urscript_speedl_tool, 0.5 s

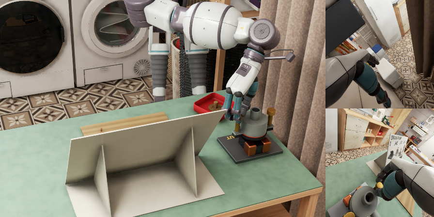R 256 893 1390, 1 100 0, -71 0 -71, 17, tips 20 39 153, 34 77 154, 9 77 154. L 946 838 1780, 0 100 0, -12 0 99, 119, tips 21 13 152, 30 -130 154, 6 -130 154. Camera 1035, 1 53 85, 100 -2 0

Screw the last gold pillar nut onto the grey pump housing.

speedl(in_tool([-0.001, -0.001, -0.003, 0.00, 0.01, -1.69]), a=5) # right
rq_move(205) # right
set_thumb([-0.001, -0.019, 0.005]) # right
set_index([0.002, 0.014, 0.002]) # right
set_middle([0.000, 0.014, 0.003]) # right
speedl(in_tool([0.000, 0.000, 0.000, 0.00, 0.00, 0.00]), a=5) # left
rq_move(0) # left
set_thumb([0.000, 0.000, 0.000]) # left
set_index([0.000, 0.000, 0.000]) # left
set_middle([0.000, 0.000, 0.000]) # left
